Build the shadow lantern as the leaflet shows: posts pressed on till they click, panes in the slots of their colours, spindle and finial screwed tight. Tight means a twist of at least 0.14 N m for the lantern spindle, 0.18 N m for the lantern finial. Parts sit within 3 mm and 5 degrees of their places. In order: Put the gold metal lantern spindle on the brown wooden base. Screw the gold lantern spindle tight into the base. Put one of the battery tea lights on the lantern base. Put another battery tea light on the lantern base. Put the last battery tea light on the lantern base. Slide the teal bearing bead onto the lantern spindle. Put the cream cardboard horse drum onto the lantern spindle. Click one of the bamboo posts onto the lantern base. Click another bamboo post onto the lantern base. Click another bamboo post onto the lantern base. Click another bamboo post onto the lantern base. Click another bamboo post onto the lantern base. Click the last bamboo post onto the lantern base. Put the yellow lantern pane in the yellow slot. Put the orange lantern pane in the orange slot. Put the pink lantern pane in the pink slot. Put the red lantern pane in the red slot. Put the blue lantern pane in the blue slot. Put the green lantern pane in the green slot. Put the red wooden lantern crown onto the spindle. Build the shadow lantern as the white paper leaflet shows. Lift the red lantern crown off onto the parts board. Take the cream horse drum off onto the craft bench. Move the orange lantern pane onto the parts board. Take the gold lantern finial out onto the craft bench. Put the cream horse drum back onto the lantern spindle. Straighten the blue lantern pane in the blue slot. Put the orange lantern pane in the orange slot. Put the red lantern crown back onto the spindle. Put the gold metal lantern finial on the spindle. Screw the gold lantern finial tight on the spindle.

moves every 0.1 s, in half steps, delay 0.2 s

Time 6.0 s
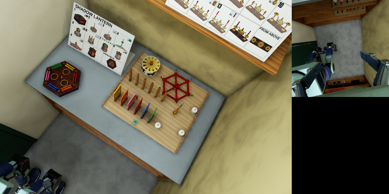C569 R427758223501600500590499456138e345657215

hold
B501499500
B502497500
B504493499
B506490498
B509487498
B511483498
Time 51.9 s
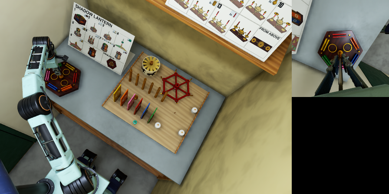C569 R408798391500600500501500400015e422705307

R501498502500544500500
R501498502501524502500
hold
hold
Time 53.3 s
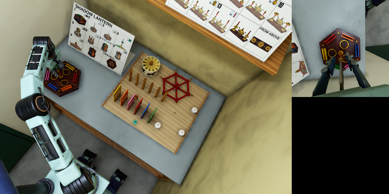C569 R408797391500600500461500408040e420706307

R498498501498464491500
R497498500497450487500e484518500
R497500500497438481500
R499500498500430476500
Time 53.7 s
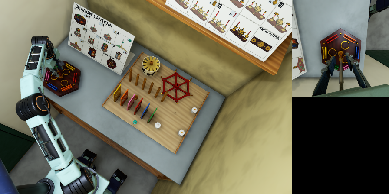C569 R408797391505600500480500402040e419709307

R499500498505424475500
R497500497508420475500
R500500497512414474500
R500502497516412479500
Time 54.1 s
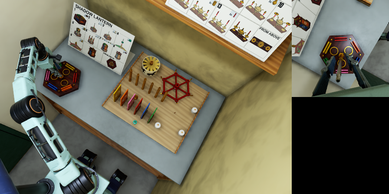C569 R407797391521597509535501406040e412706301

R502508496517410483500
R505516496516408488500
R502524496513412494500
R503530497509414498500
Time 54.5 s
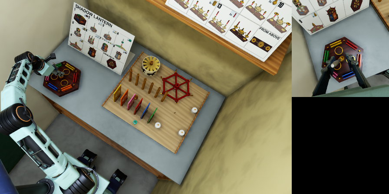C569 R407799390521591536586500449040e412692290

R502532499503418500500
R503530500498424501500
R501528502500434503500
R500526503500444503500
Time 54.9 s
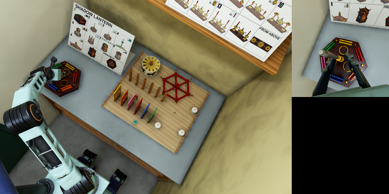C569 R408806390495589546599499511040e432685296

R501522504498454504500
R503516503498472504500
R501510502498488501500
hold
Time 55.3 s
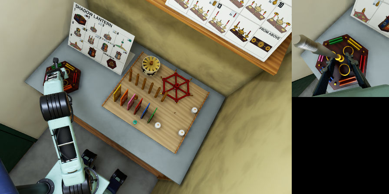C569 R408811390478588541588500548040e452688305

R501502502
hold
hold
hold
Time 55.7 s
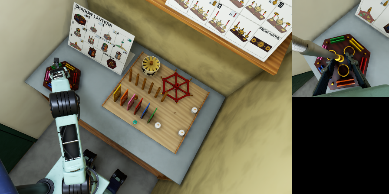C569 R408812390476589540586500551040e453688306

R498504501
R498508501500500500460
hold
hold
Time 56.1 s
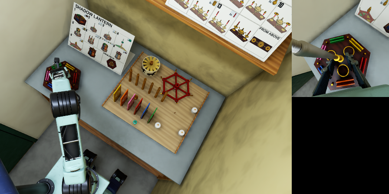C569 R408813390476589540586500551040e453689306

hold
hold
hold
R500500500500502500500
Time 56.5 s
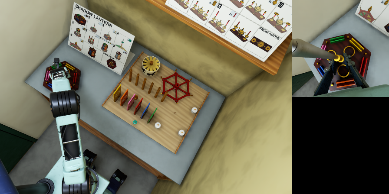C569 R408813390476589540586500551025e453689306

R500500500500516500500
R500500500500532500500
R500500500502538499500
R500500500502538499500
R500500500499536498500
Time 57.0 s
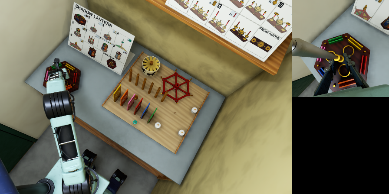C569 R408813390483588543593500537025e441688302

R501498502499530498500
R501498502500518500500
hold
R501498502501502502500
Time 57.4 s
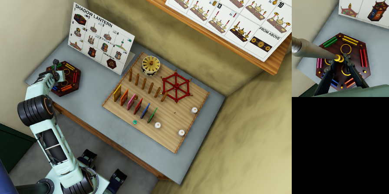C569 R407813390494589546599500513024e428689298

hold
R503498500501504502500
R504498502501512502500
R505498503500522500500
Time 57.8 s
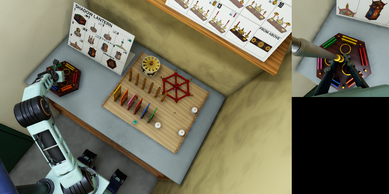C569 R407813390494589546599500512024e428689298

R505496503502526499500
R505496503502524499500
R504496502503514500500
R504496502503506500500
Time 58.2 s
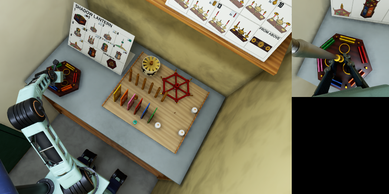C569 R408813390501589546600500497024e420691295

hold
R501496502500502500500
hold
hold
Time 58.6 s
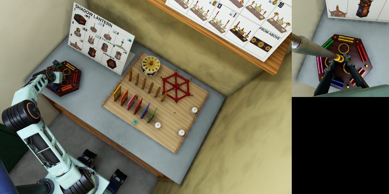C569 R408813390503589546600500493024e419691294

R500500500500500500500
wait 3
R500500500500500500514
R500500500500500500513
hold
hold
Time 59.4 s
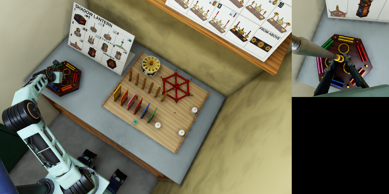C569 R408813390503589546600500493033e419691294

hold
hold
R502464499
R503424500500502500500
R500392500
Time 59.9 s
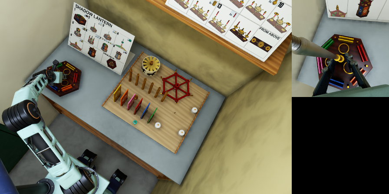C569 R408810390503589546600500493037e419690293

R498380501500500500500
R498370501
R500366500
R502370499
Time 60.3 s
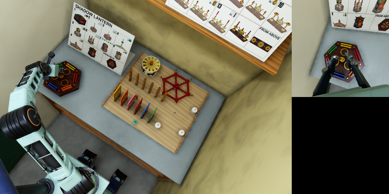C569 R408784390503588547600501493037e425678284

R510378497499500498511
R538416483497500500500
R570456469496500501500
R594490456496500501500
